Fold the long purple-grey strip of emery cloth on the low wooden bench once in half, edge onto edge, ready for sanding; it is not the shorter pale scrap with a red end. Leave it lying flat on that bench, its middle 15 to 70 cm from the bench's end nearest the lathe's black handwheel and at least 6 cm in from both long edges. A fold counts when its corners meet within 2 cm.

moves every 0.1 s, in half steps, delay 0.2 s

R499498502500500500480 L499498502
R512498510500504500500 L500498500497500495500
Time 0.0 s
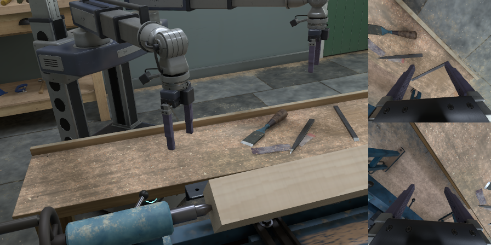C526 R486610447500600500551500586080e474548469 L608610565500600500551500586080e587548578

R530498526500512500500 L500496500493500489500
R555498545500520500500 L499494502488500479500
R573498561500528500500 L499490502484500472500
R585498571500534500500 L497484501481500467500
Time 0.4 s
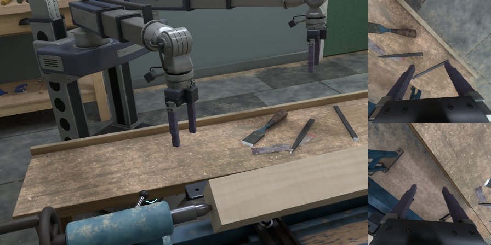C526 R490610450500600500556500583064e476548471 L608610565505600497551500586080e585548579

R589498576500536500500 L498478499479500466500
R590498574500536500500 L499472502477500466500
R590498574501536498500 L499466502477500466500
R589498572501534498500 L499460502479500466500
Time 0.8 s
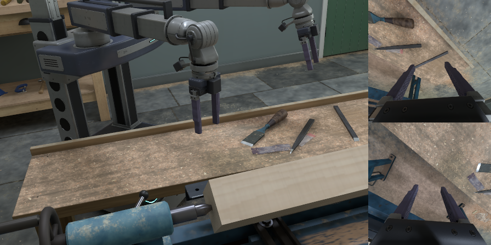C526 R506610464499600500573501569060e489548482 L608608565526595485551500586080e572548586

R588498574501534498500 L500456500480500464500
R590498574500534500500 L500450500480500464500
R590498574500536500500 L500446500480500464500
R588498574500536500500 L500442500479500466500
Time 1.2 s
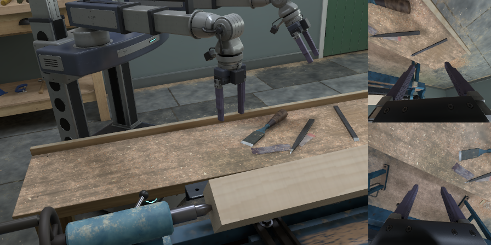C526 R524610478500600500587500550060e504548494 L608600565547584472551500586080e559548594

R588498574501536498500 L500438500479500466500
R589498572501534498500 L499432502479500466500
R589498572501534498500 L499428502480500464500
R580498565501532498500 L500432500480500469500
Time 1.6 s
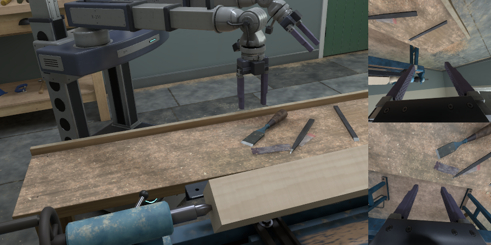C526 R542610493500600500596500527060e519548506 L608589565564566462551500586080e548548601

R565498554501526498500 L498442499485500474500
R540498533500516500500 L500460500488500484500
R518498516
L500492500499500497500
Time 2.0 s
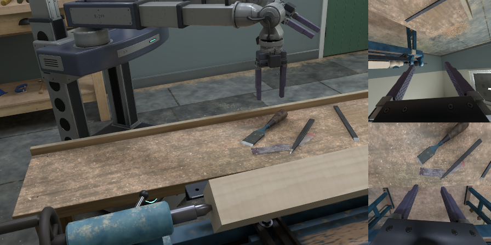C526 R556610505500600500600500507060e533548516 L608578565576548455551500586080e540548605

hold
hold
hold
hold
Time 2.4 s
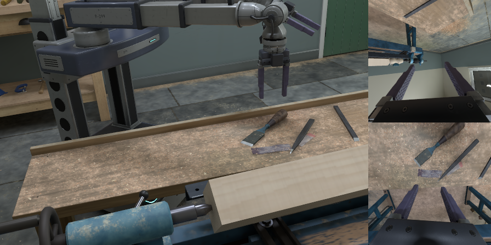C526 R557610506500600500600500506060e535548518 L608576565577545454551500586080e539548606

R498498499
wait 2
L499498502
R498502499 L499500502
R498510499e498512499 L499510502e499512502
R500522500e498524499 L498522499e500524500
R499536502e500536500 L500536500e500536500
R499548502e500546500 L500546500e500546500
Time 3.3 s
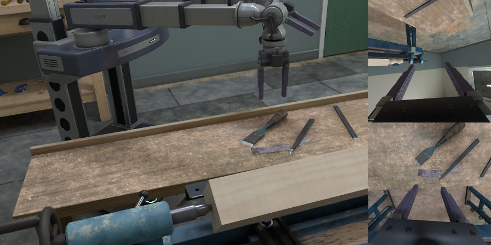C526 R557611506500600500600500506060e535548518 L608577565577545454551500586080e539548606

R499558502e498550499 L500556500e503550499
R500560500e501550498 L498558499e503550499
R500560500e501548498 L498558499e503548499
R500558500e499548497 L499552502e500548500
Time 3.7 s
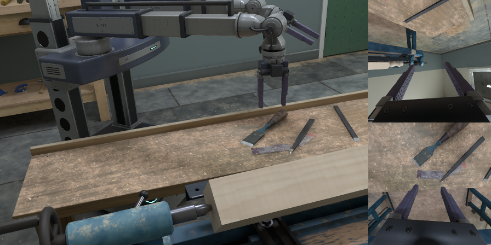C526 R557621506500600500600500506060e535559518 L608587565576546455551500586080e539559606

R500560500e499548497 L499552502e502548501
R498558499e498548499 L499552502e500548500
R498560499e498548499 L498554499e500548500
R500560500e498548499 L498552499e500548500
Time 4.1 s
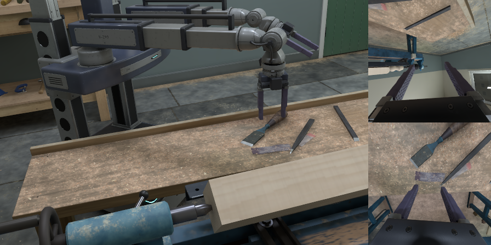C526 R557630506500600500600500506060e535567518 L608596565576547455551500586080e539567606

R500560500e500550500 L500552500e500550500
R499560502e500548500 L500550500e500548500
R499560502e498548499 L500552500e502548501
R499558502e500548500 L498550499e500548500
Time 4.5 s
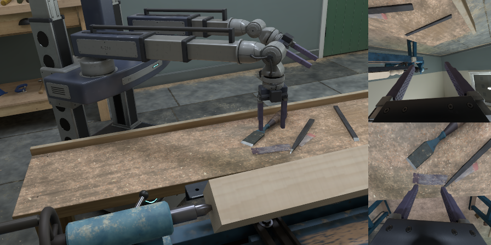C526 R557640506500600500600500506060e535577518 L608606565576547455551500586080e539577606

R500558500e501548498 L499550502e500548500
R500554500e499548497 L499546502e499548502
R500544500e499546497 L499536502e497546503
R498528499e498530499 L498522499e497530501
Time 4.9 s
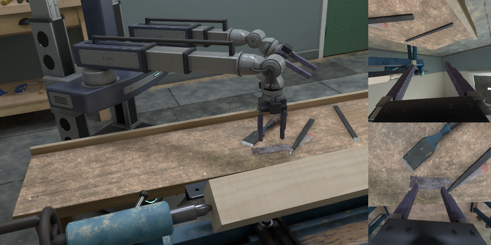C526 R557650506500600500600500506060e535587518 L608616565576547455551500586080e539587606

hold
hold
hold
L500498500
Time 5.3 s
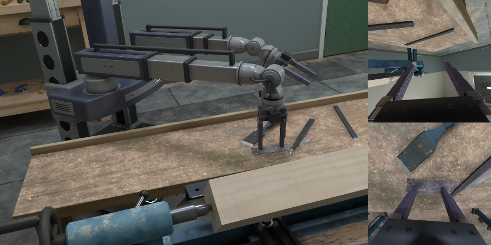C526 R557656506500600500600500506060e535593518 L608622565577545454551500586080e538593606

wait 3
R500500500 L500500500
R500502500 L500502500
R500506500 L499504502
R499506502 L499506502
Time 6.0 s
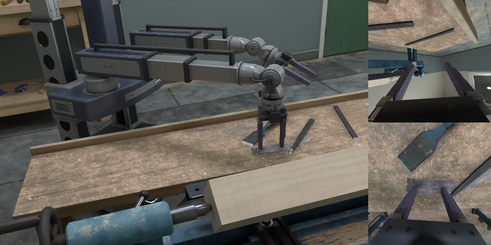C526 R557656506500600500600500506060e535593518 L608622565577545454551500586080e539593606

R499508502 L500506500
R500508500 L500506500
R500508500 L498506499
R500498500e500500500 L500498500e500500500
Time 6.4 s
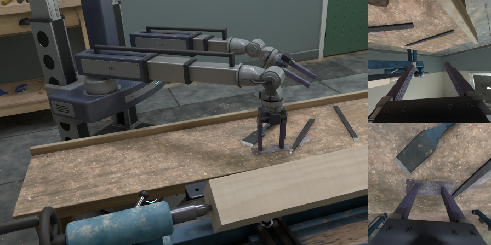C526 R557658506500600500600500506060e535595518 L608624565577545454551500586080e539595606

hold
hold
hold
hold
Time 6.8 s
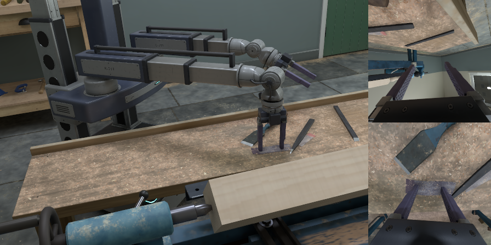C526 R557658506500600500600500506060e535595518 L608624565577545454551500586080e539595606

R500498500500500500460
R500498500500502500490
R500498500500502500490
R500498500500500500490
R500498500500500500490
R500498500500500500490
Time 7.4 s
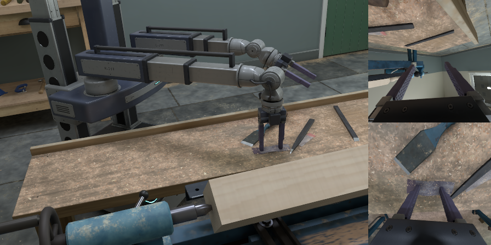C526 R557658506500600500600500505050e535595518 L608624565577545454551500586080e539595606

R500498500500500500490
R500498500500500500490
R498498499500500500490
R498498499500500500490
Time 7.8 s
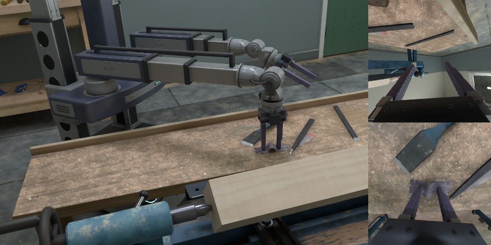C526 R557658506500600500600500506039e535595518 L608624565577545454551500586080e539595606

R500498500500500500490
R500498500500500500490
R500498500500500500490
R500498500500500500490
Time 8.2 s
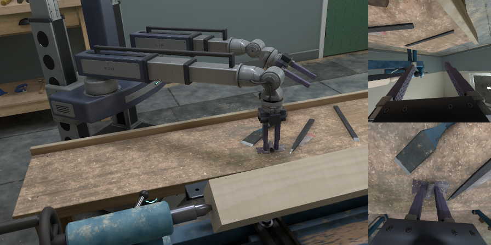C526 R557658506500600500600500506019e535595518 L608624565577545454551500586080e539595606

R500498500500500500495
hold
hold
R498498499500500492500
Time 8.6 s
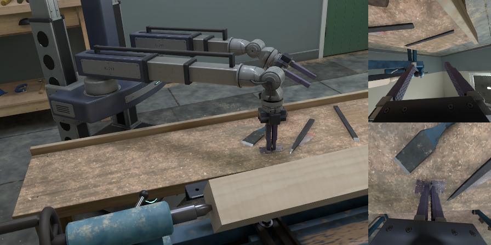C526 R557658506500600500600500506003e535595518 L608624565577545454551500586080e539595606

R498496499502500482500
R497494501503500471500
R497488501503500463500
R497482501502500459500
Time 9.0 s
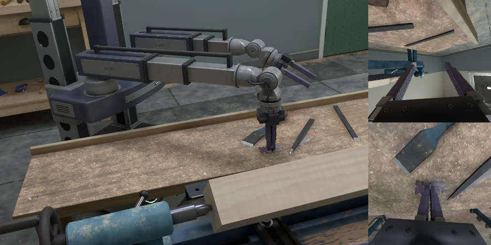C526 R557658506505600500600495506003e532595518 L608624565577545454551500586080e539595606

R496474499501500456500
R494468500500500458500
R489462501502498459500
R485456502502498459500
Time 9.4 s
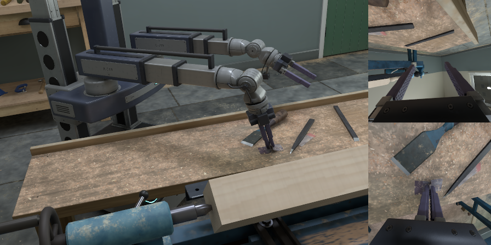C526 R557655506531595502595469505003e516595518 L608624565577545454551500586080e539595606

R475452500502496459500
R455446503502494459500
R436446505504492461500
R414452507504490468500
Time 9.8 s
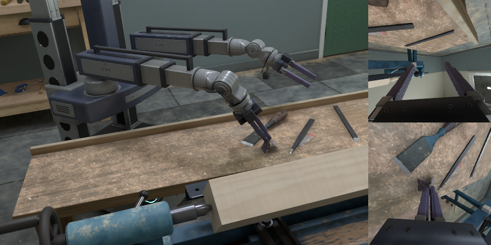C526 R554647506556583504583444506003e499595518 L608624565577545454551500586080e539595606

R398462506503488476500
R389476507502486486500
R393486508500486492500
R406492506501488496500
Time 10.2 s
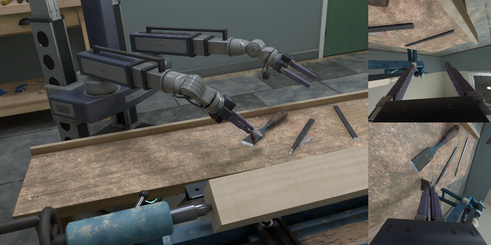C526 R538638507572569510568427509003e475595518 L608624565577545454551500586080e539595606

R427496505501490498500
R460498502
R485500502
hold
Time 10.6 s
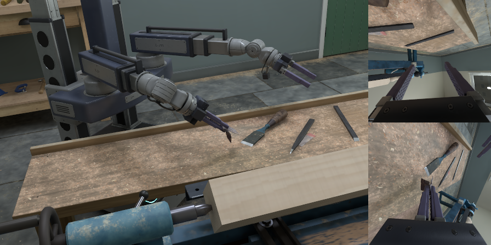C526 R518636508574566517564424515003e457595518 L608623565577545454551500586080e539595606

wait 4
R502498501
hold
hold
hold
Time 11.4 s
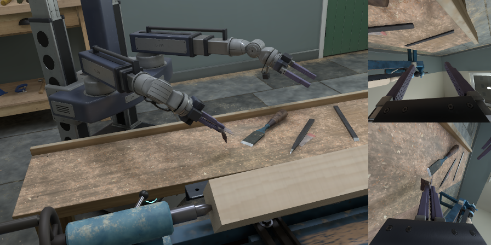C526 R518636508573566517564425515003e457595518 L608624565577545454551500586080e539595606

R499502502 L500502500
R499516502e500518500 L500516500e500518500
R500534500e500534500 L500534500e500534500
R500548500e501546498 L500548500e500546500
R500548500e501550498 L500548500e500550500
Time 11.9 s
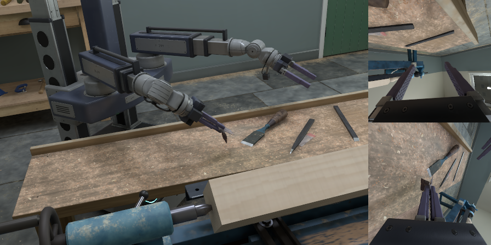C526 R518638508573566517564425515003e457598518 L608626565577545455551500586080e539598606

R500540500e498542499 L500538500e500542500
R500522500e500524500 L500520500e499524502
hold
hold
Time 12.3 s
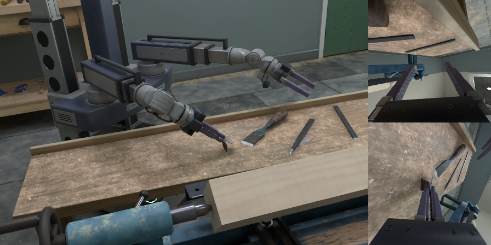C526 R518647508573566517564425515003e457605518 L608634565577545454551500586080e539605606

hold
R492502498499500502500
R485508495498498506500
R475514494497498510500
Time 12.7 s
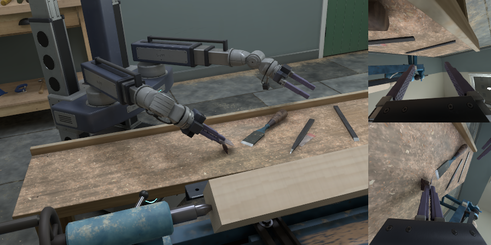C526 R517648508573566517564425515003e457606518 L608635565577545454551500586080e539606606

R471520493496500513500
R469522492496500513500
R469520492498500514512
R473516494498500512500
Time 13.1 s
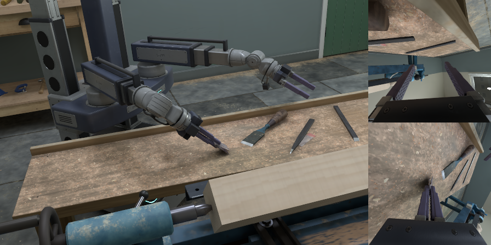C526 R512651507568572516570431517003e455606517 L608635565577545454551500586080e539606606

R478514495497500510500
R488508498498500506500
hold
hold
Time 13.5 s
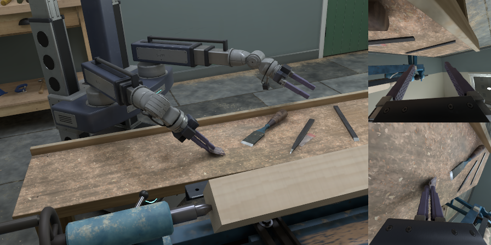C526 R508654506563576515574435518009e454606517 L608635565577545454551500586080e539606606

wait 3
R484496497501500498500
R464492493501500496508
R439484487501500490500
R428478484502500486520
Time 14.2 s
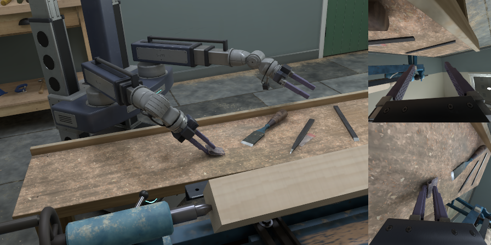C526 R507654506563576515574436518015e454606517 L608635565577545454551500586080e539606606

R422470482503500482500
R424464482505500478521
R428456484506500475500
R431454485506500475516
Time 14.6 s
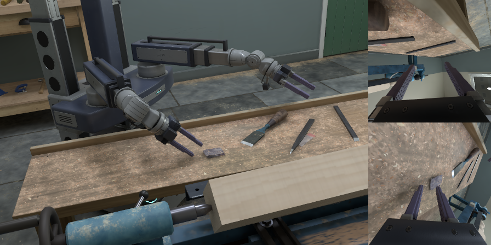C526 R494650502569570516568429517035e440606515 L608635565577545454551500586080e539606606

R443456487505500476500
R459464491504500480500
R478478495
hold
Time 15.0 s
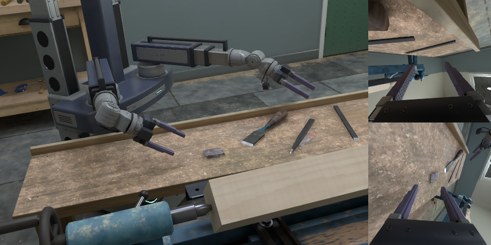C526 R479641499581556519554417513060e422606512 L608634565577545454551500586080e539606606

hold
R500498500
hold
hold
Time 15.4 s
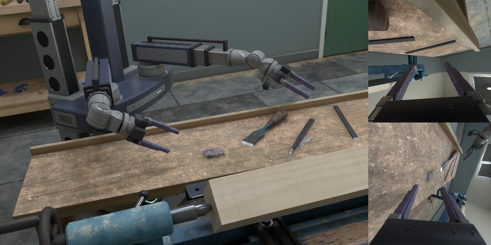C526 R477639499583553519551415513060e421606511 L608635565577545454551500586080e539606606

hold
hold
hold
hold
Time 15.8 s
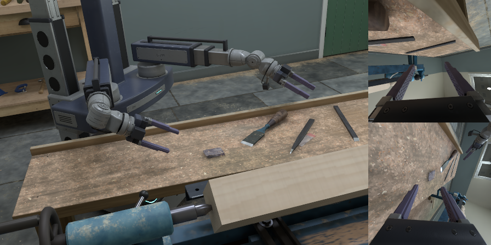C526 R477639499583553519552415513060e421606511 L608635565577545454551500586080e539606606

hold
hold
hold
hold
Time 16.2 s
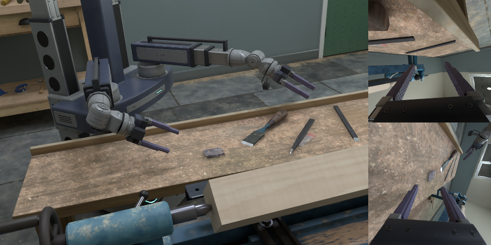C526 R477640499583553519552415513060e421606511 L608635565577545454551500586080e539606606

done
